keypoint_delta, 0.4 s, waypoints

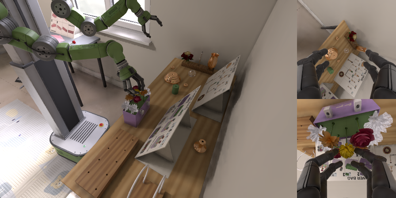R -47 581 652, 49 80 -35, 59 0 81, 38, tips 18 -27 146, 18 27 146, -18 19 144, -18 -18 144. L 50 440 1164, 64 74 18, 71 -67 21, 95, tips 18 56 147, 18 -55 147, -18 -55 147, -18 55 147. Base. Camera 1535, 1 70 71, 100 -2 0

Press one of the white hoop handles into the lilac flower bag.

R500498500497499495502499503t500497501i500502500m500510502r500489502 L500500500503497501496503499t500500500i500499500m500500500r500500500 B500500500
